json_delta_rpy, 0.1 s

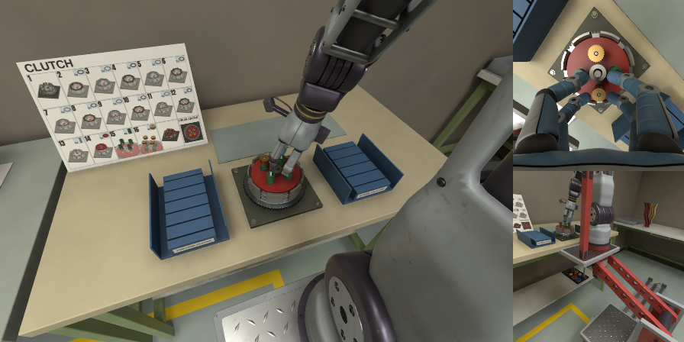R 616 -19 984, 17 15 -97, 67 -75 0, 25, tips 18 -21 146, 18 20 146, -18 21 147, -18 -20 146. Base. Head -19 49. Camera 287 165 1374, 62 -21 -76, -32 -95 0

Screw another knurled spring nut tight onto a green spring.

{"arm": {"position": {"x": -2.9, "y": 1.4, "z": -0.4}, "rotation": {"roll": 0.3, "pitch": 0.1, "yaw": 11.9}}}
